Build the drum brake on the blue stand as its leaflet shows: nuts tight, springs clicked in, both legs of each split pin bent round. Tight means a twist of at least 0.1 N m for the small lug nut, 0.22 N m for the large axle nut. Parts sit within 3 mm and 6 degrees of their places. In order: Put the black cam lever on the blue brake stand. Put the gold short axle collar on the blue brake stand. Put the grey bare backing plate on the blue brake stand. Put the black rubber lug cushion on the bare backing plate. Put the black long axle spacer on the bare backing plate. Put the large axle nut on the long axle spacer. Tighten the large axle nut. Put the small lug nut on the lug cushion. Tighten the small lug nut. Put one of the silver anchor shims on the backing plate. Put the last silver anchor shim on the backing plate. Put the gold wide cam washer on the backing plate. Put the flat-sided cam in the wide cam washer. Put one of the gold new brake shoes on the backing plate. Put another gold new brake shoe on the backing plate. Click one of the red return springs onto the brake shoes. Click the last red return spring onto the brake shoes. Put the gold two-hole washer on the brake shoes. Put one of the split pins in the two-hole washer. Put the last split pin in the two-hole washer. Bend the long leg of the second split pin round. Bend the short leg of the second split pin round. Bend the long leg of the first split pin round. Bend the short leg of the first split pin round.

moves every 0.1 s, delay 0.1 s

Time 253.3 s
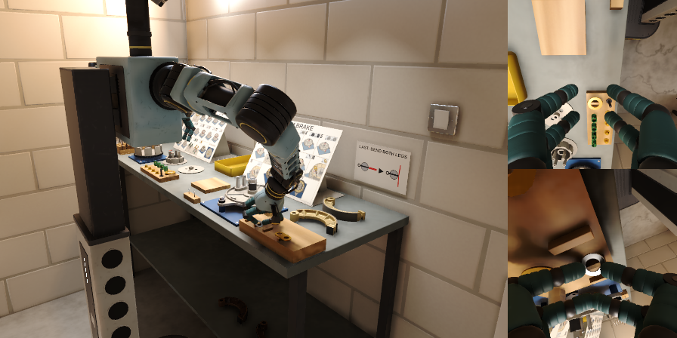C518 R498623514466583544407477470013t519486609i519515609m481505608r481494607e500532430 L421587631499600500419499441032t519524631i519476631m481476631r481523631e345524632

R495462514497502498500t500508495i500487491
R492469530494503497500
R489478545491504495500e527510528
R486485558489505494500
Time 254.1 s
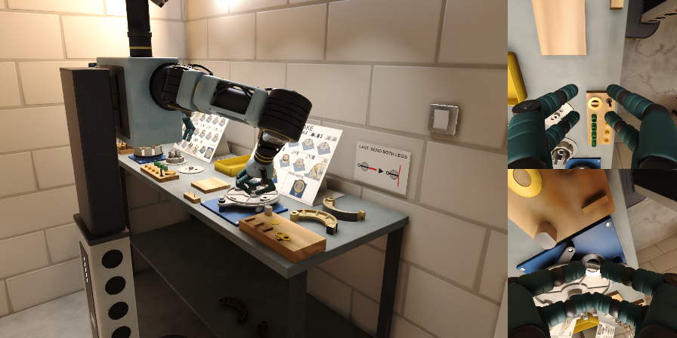C518 R492609542478593529403483483012t519486609i519515609m481505607r481494607e516537454 L421587631499600500419499441032t519524631i519476631m481476631r481523631e345524632

R481493573486507491500
R481493573486507491500
R481494572487507491500e495500605
R482495569488507491500
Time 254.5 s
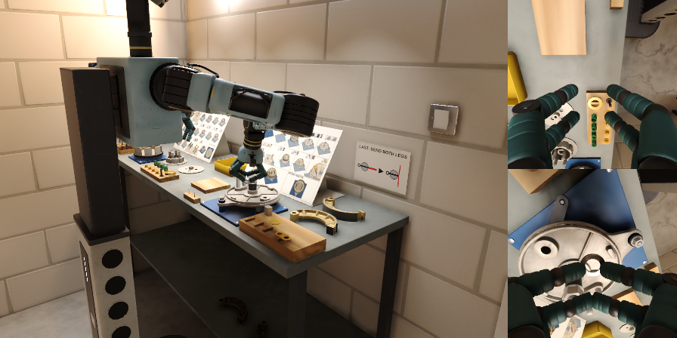C518 R488608563488598516401489491012t519486609i519515609m481505607r481494607e521540487 L421587631499600500419500441032t519524631i519476631m481476631r481523631e345524632

R482497565488506491500
R484502557490506492500
R486506548492505494500
R491506531495503496500
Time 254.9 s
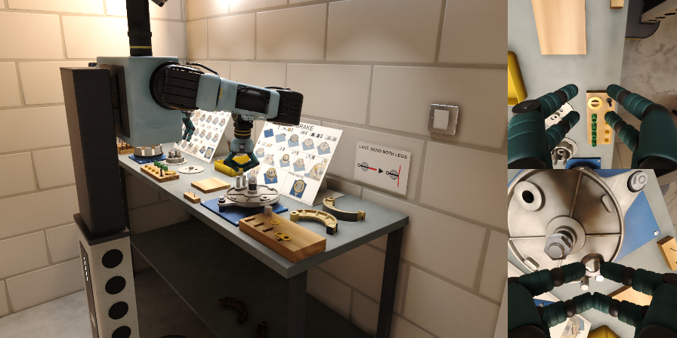C518 R483608583497600503400497499012t519486609i519515609m481505607r481494607e512540514 L421587631499600500419500441032t519524631i519476631m481476631r481523631e345524632

hold
R499502504
R500501499
hold
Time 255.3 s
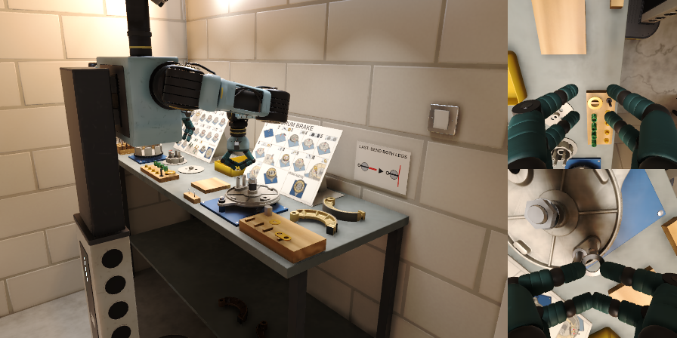C518 R481609589500600500400500501013t519486609i519515609m481505607r481494607e509540519 L421587631499600500419500441032t519524631i519476631m481476631r481523631e345524632

hold
hold
R499505498
R499510497
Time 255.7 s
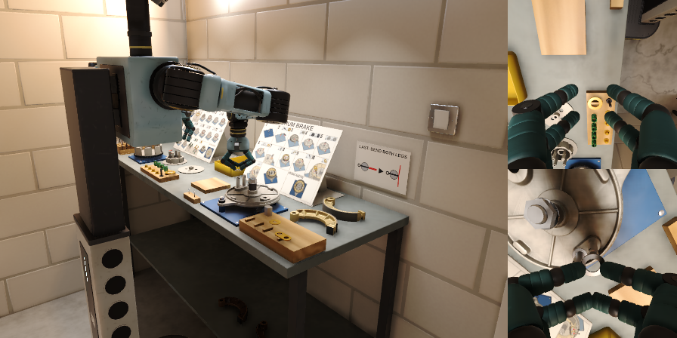C518 R481609589500600500400500501013t519486609i519515609m481505607r481494607e509540519 L421587631500600500419500441032t519524631i519476631m481476631r481523631e345524632

R499514497
R500515498
R500513499
R500512499
